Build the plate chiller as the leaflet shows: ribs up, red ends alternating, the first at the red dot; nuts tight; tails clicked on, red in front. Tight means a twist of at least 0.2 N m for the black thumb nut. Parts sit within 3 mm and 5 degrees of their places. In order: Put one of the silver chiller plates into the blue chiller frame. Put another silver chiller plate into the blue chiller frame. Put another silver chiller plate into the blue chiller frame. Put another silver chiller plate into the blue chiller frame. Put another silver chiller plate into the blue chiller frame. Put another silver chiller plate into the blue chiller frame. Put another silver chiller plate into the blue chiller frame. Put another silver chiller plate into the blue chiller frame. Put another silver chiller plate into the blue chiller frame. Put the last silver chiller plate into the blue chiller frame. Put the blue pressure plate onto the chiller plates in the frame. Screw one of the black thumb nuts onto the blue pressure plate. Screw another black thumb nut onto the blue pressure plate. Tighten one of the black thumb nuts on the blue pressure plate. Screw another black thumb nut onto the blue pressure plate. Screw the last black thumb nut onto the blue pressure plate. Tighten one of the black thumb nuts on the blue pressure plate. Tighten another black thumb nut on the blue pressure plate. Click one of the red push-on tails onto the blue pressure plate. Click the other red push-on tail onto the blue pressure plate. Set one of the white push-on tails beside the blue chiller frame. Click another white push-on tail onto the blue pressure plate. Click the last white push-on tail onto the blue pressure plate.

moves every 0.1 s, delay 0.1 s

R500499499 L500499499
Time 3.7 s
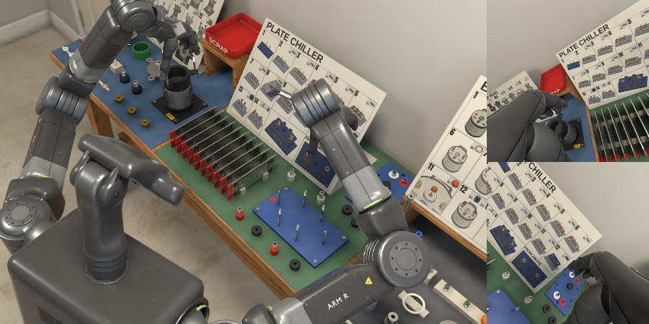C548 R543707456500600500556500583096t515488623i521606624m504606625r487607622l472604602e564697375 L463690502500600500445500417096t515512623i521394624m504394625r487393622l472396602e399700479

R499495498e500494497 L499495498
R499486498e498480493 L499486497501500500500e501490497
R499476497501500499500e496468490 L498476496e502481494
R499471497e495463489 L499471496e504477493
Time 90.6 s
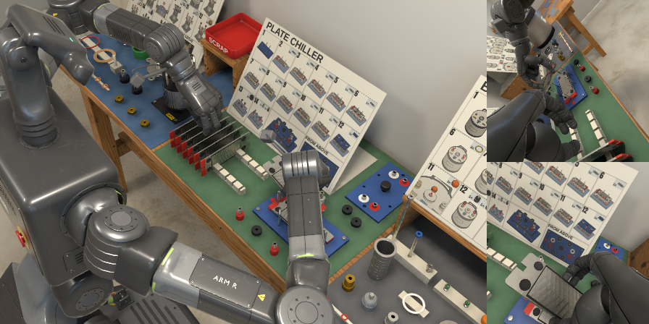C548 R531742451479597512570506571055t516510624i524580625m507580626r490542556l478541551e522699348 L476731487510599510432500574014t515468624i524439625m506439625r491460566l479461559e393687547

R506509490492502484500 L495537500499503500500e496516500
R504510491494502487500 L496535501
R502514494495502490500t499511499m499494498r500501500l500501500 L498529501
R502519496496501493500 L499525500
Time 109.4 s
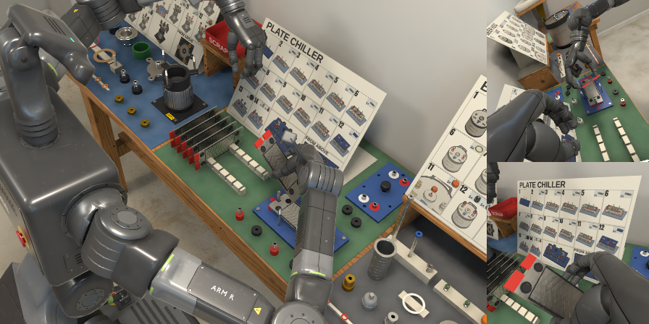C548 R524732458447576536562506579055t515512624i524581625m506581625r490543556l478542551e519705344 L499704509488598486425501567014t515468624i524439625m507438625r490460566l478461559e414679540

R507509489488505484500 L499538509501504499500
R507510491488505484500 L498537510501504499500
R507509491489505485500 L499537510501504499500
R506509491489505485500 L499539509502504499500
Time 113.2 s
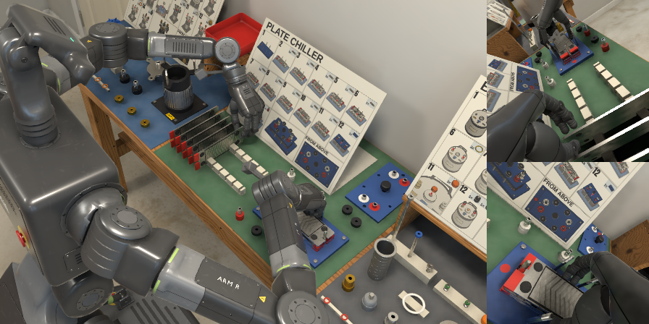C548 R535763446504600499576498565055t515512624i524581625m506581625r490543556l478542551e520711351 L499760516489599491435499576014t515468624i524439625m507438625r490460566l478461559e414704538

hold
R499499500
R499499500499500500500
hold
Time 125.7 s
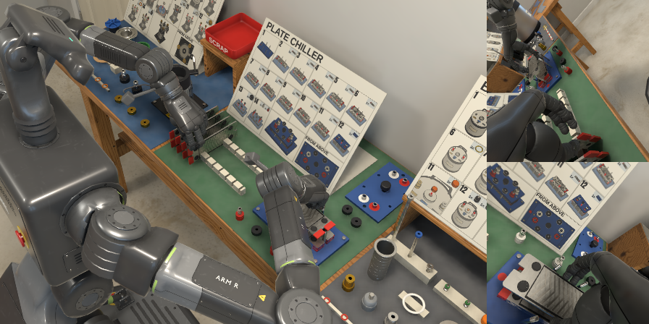C548 R535754446500600502576499565055t515511624i524581625m507581625r490543556l478542551e521705349 L465752498511599509435500576014t515468624i524439625m506439625r490460566l478461560e377698547

hold
R499498499
R500497499
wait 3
R500499499499500500500 L500501499
R501499498498499500500 L500504500e502498500
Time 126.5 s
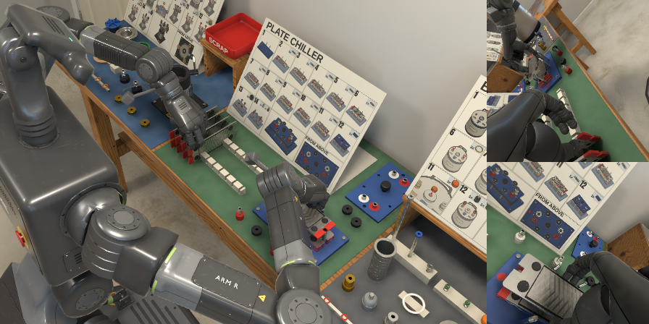C548 R535754446500600502576499565055t515511624i524581625m507581625r490543556l478542551e521705349 L465752498511599509435500576014t515468624i524439625m506439625r490460566l478461560e377698547

R500500499 L501505500
L501505500
R499501500 L501505499
R500501500 L500504499
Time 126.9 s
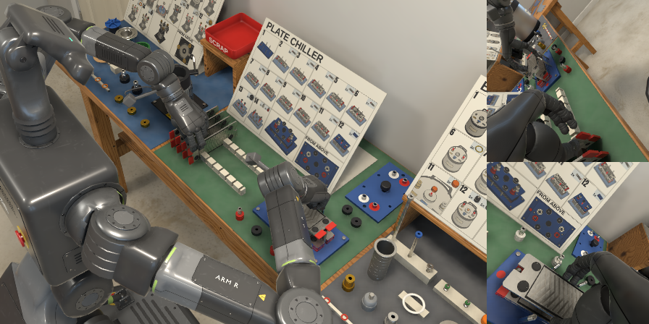C548 R535754445500600501576500566055t515511624i524581625m507581625r490543556l478542551e521705349 L466754498511599509435500576014t515468624i524439625m506439625r490460566l478461560e378699547

R499501500 L500504500
R498500499 L499504500
R498500499 L499504500
R499500499 L499504500
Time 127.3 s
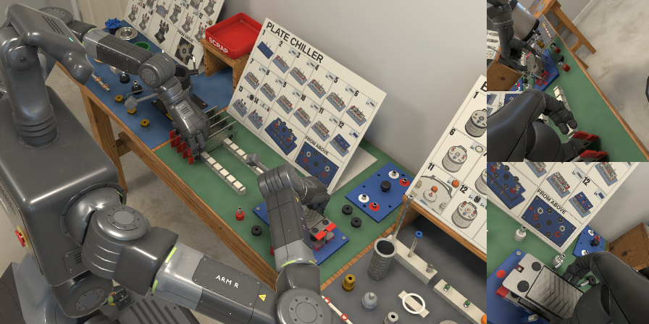C548 R535755445500600501576500566055t515511624i524581625m507581625r490543556l478542551e521706349 L467756498511599509435500576014t515468624i524439625m506439625r490460566l478461560e378700547

R499501499 L500505500
R499503500 L500505500
R499507500 L500503501
R499511500 L499502501
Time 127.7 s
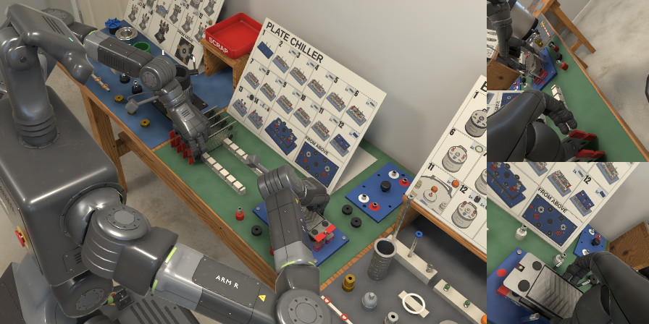C548 R535757445500600501576500566055t515511624i524581625m507581626r490543556l478542551e521706350 L467759498510599509435500576014t515468624i524439625m506439625r490460566l478461560e379701547

R500511499 L499502500
R499509500e500501500 L500502499
R500505500 L500502499
R499503500
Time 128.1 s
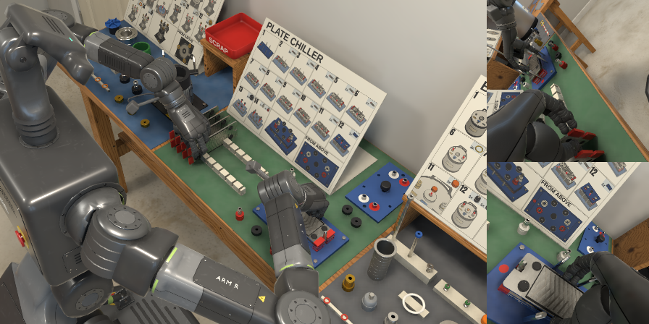C548 R535762445500600500575500566055t515511624i524581625m507581626r490543556l478542551e521708350 L467760498511599509435500576013t515467624i524439625m506439625r490460566l478461560e379701547

Lt501501500
hold
hold
Rt501506500i500498500m500497499 L498499501t500496500i500504500m500504500
Rt501500500i500499500m500499500 L497499501
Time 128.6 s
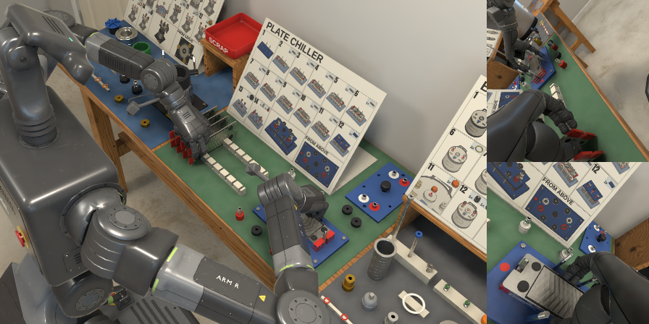C548 R535763445500600501576500566055t515511624i524581625m507581626r490543556l478542551e521708350 L467760498511599509435500576013t515467624i524439625m506439625r490460566l478461560e379701547

Rt500499500i500501500m500501500 Lm500504500
R499496500t500498500i500502500m500502500 Lt500496500i500504500m500505500
R500485500t499498500i500503500m500503500 L499499500i500504500
R500473500501500500500t500497500i500503500m500503500 Lt500497500i500504500m500505500
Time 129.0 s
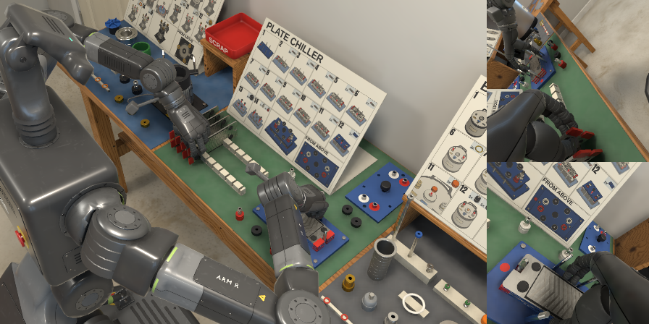C548 R535762446500600501576500566059t515509624i524583625m507582626r490543556l478542551e521707350 L467760499511599509435500576003t515462624i524444625m506444625r490460566l478461560e378701547

R499462501503499502500t500493500i500508500m500509500r500498503l500500502 Lt500501500i500505500m500500499
R496459502504498506500t500492500i500509500m500509500r500497504l500499503 Lt500497499i499501500m500501499
R496467504507497510500t500494500i500507500r500498506l501497504 Lt501491497i499502499m500503498r500499498l501500498
R496478506510496513500l501498505 L500498500t501485495i498504498m500506498r500500497
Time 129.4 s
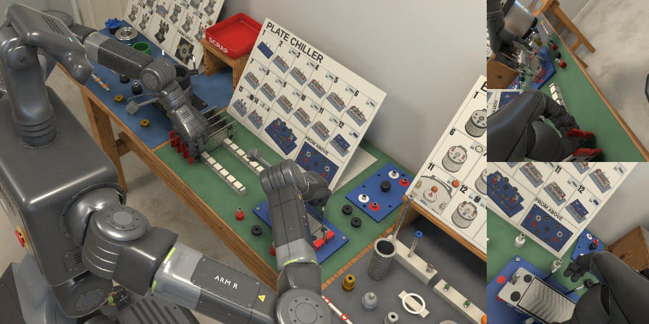C548 R534747447494600505574501567074t515502625i524591625m507591626r490541559l478541553e521702348 L467760499511599509435500576002t515463624i524446626m506446625r490460566l478461560e378701547

R497485507511495514500l500500503 L501488501500501500500t501487496l501500497
R497487507511495514500r500500502l500500503 L502477503i499506497r500500497
R497487506512496514500r500500502 L504469505499500501500m499507497r500500497l500500498
R496487506512496514500r500500502l501499502 L507465507498500502500l500500498
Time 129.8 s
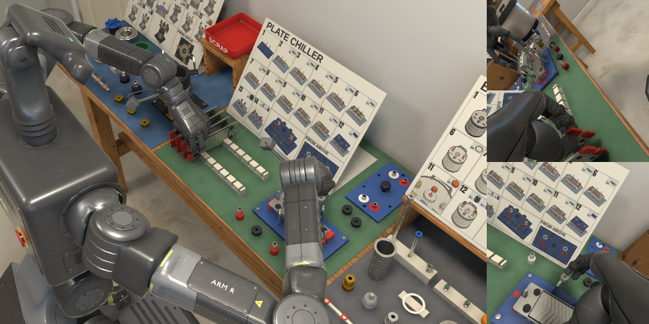C548 R533741450474595519569504572078t515500624i524593625m507593626r490540563l478539558e520701344 L467754500510599509435500576000t515461624i523446625m507446625r490460562l479461556e379698547

R496488507511496514500r500500502e498498494 L510462510497500504500i499505498r500500497l500500498
R496488508511496514500t500501500r500500502 L513460513495500506500
R496489508511496514500l500500501 L516460514494500507500i499504499r500499497l500499498
R495489508512495514500 L518460515494500507500e525484499
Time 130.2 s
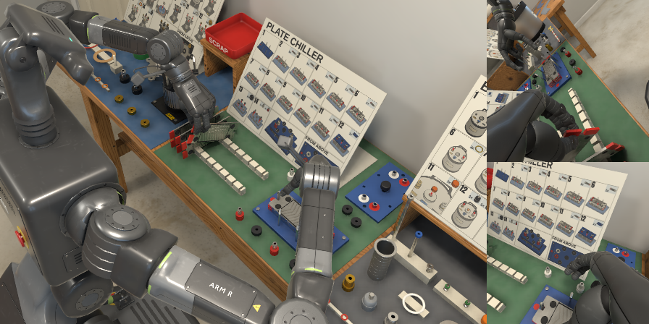C548 R531736454455583532564506577077t515500624i524593625m507593626r490540566l479539559e519701343 L472739504504600503435500576000t515461624i524447625m507446625r490460559l479460554e385693548

R495489508512495514500 L520459515494500508500e528483498
R495488507511496514500 L521457514493499508500m499507496r499499498l500499498e532482496
R494489507511496514500 L520456506492497508500e532482494
R494488508512496514500 L520456495493495508500e531481492
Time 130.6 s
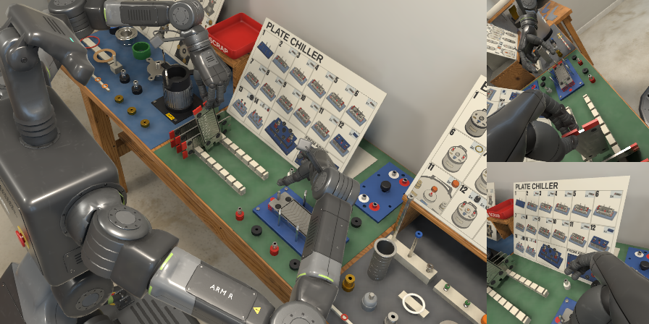C548 R528731457437567540558505581077t515501624i524593625m507593626r490540566l479539560e519706344 L480723510492599493435501576000t515461624i524446625m506447625r490459557l478459552e397686546

R494488509512495514500 L524464479494491506500t502488496r500498499l500499499e530482491
R494489508511495514500 L528473466496487504500
R494489508511496514500 L531477462497484503500
R494488508511496514500 L532477463497484502500
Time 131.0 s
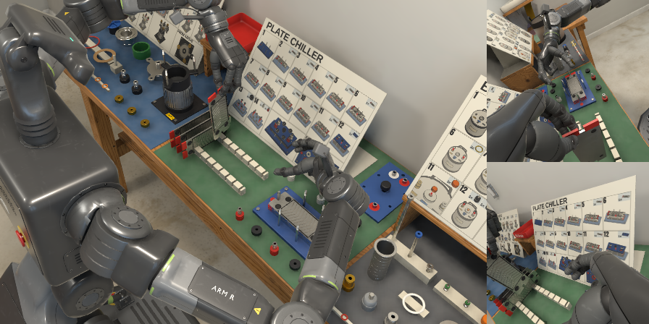C548 R526726461423545545551502586077t515501624i524593625m507593626r490540566l479539560e519712348 L491709500486598483424500565000t515461624i524446625m506447625r490457556l478458551e409679542

R494489508511496514500 L531478465496484502500e528483485
R493489509511495515500 L530479465496485502500e525481484
R493489509511495514500 L527481469497486501500e523483484
R492488510511496514500 L522484473498489501500e519485485
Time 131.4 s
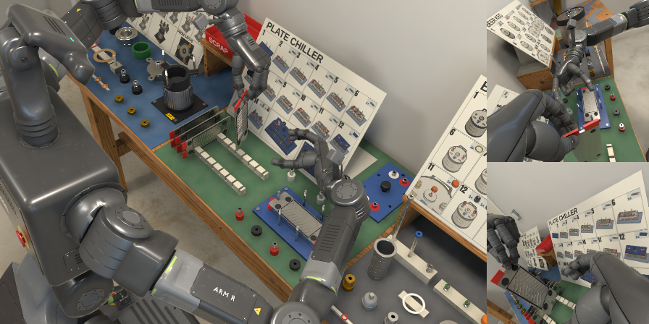C548 R524720465413521545546498589077t515501624i524593625m507593626r490540566l479539560e517720354 L504701485487596475412500547000t515461624i524446625m506447625r490457556l478458551e420672535

R489489511510496513500e492526518 L515488481498492501500
R486491512509497511500e490528519 L508492488499495500500
R484495511506498507500e490522514 L504495493499497500500
R485496508e493513507 L501495496499498499500
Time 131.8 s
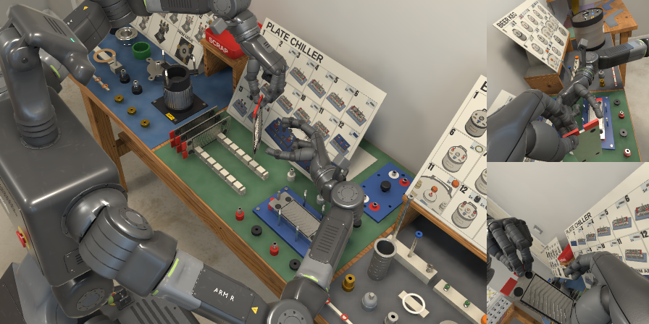C548 R519716469409499542542493590077t515501624i524593625m507593626r490540566l479539560e514730360 L511697477488595472407500538000t515461624i524446625m506447624r490457556l478458551e425668532

R489498504
R493499502
L498498500500500500500
hold
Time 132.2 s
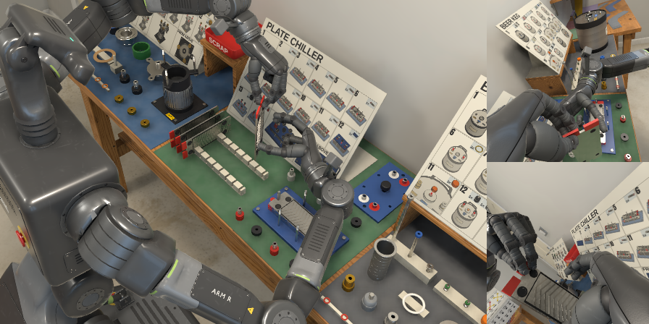C548 R516716471409498542542493591077t515501624i524593625m507593626r490540566l479539560e513732361 L511696476489595471407500536000t515461624i524446625m506447624r490457556l478458551e425668532

hold
R498498501
R498498501500499500500t500503500i500497500m500498500
R496499503501496500500 Lt500488496i499506498m500505498
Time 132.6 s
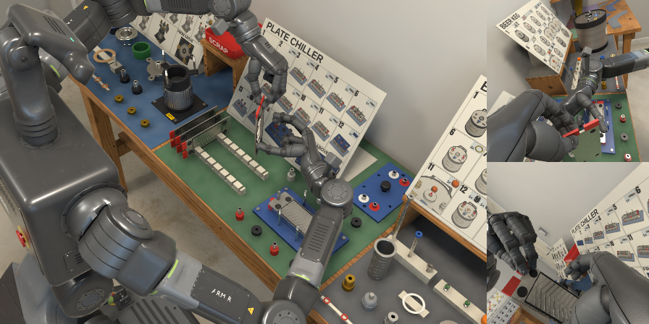C548 R516715471409498542542493591077t515501624i524593625m507593626r490540566l479539560e513732361 L511696476489595471407500536000t515461624i524446625m506447624r490457556l478458551e425668532

R494500505501492500500t500508501i500495501m500496500r500500498l500501498
R493500506501492500500t500501500i500499500m500499500r500499500l501500500 L499499501
R491500506500495500500m500499500r500500501
R490499504r500500501l500500501
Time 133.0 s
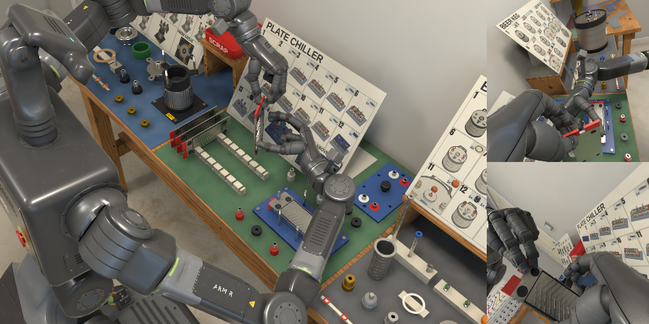C548 R514716472406497533533492594068t515506625i524589626m507590626r490540565l479539559e514732367 L511696477489595471407500536000t515461624i524446625m507447625r490457556l478458551e425668532

R490498503500499500500
R493498502
hold
hold
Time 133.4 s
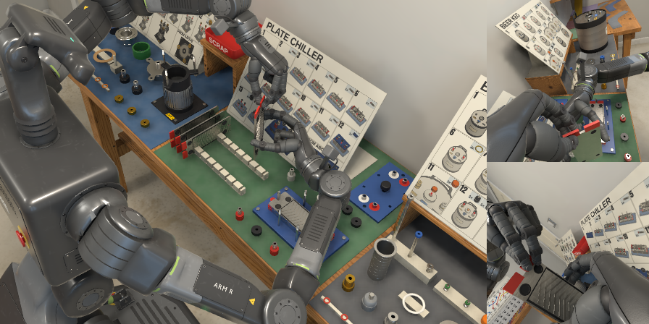C548 R511716474405497532532492594071t515504624i524589625m507590626r490540566l478539560e514733367 L511696476489595471407500536000t515461624i524446625m507447625r490457556l478458551e425668532

hold
hold
hold
R498499500
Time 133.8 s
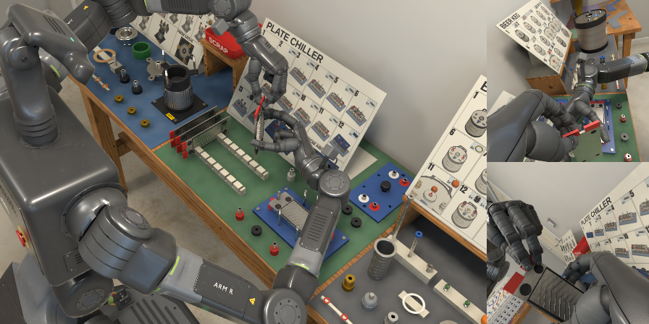C548 R511716474405497532532492594071t515504624i524589625m507590626r490540566l478539560e514733367 L511696476489595471407500536000t515461624i524446625m507447625r490457556l478458551e425668532

hold
R498500500
Lt502488496m499506497
hold
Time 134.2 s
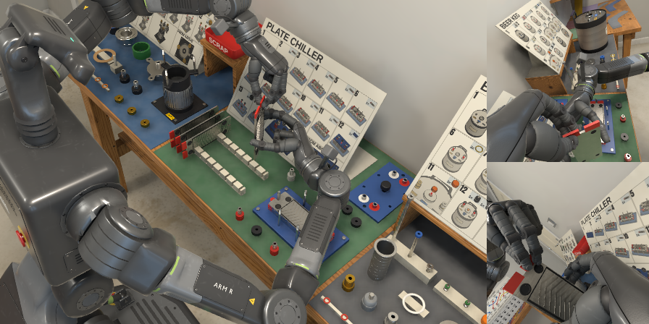C548 R511716474405497532532492594071t515504624i524589625m507590626r490540566l478539560e513733367 L511696476489595471407500536000t515461624i524446625m507447625r490457556l478458551e425668532

hold
R499499499500502500500
R500499499500504500500
hold
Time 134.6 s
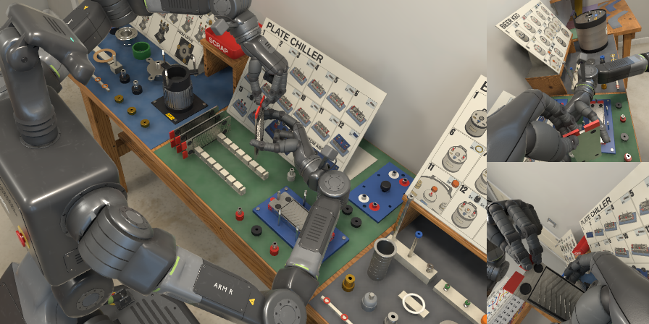C548 R511716474406497533533492594071t515504624i524589625m507590626r490540566l478539560e513733366 L511696476489595471407500536000t515461624i524446625m506447625r490457556l478458551e425668532

hold
hold
hold
hold
Rt500505500i500494500m500495500
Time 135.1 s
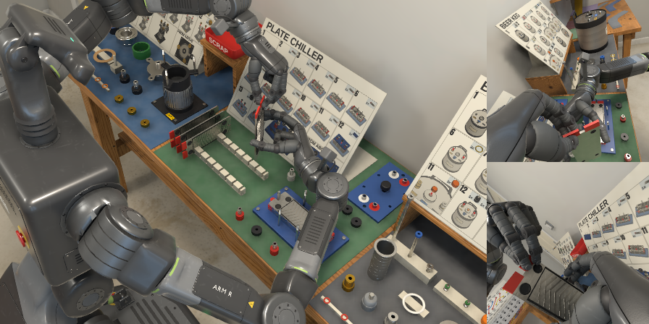C548 R511716474406497535535492593071t515504624i524589625m507590626r490540566l478539560e513733365 L511696476489595471407500536000t515461624i524446625m506447625r490457556l478458551e425668532

hold
Rt500505500m500495500
Rt500504500i500495500m500495500
Rt500504500i500495500m500495500
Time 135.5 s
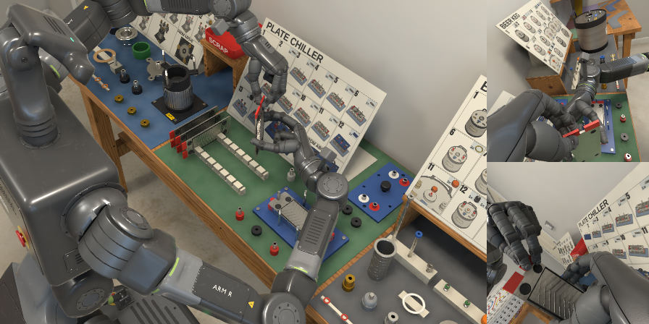C548 R511716474406497535535492593060t515509624i524583625m507584626r490540566l478539560e513733365 L511696476489595471407500536000t515461624i524446625m506447625r490457556l478458551e425668532

Rt500504500i500495500m500495500
Rt500499500i499500500m500494500
Rt500504500i500499500m500498499
Rt500509500i500497500m500497499r500500498l501500498
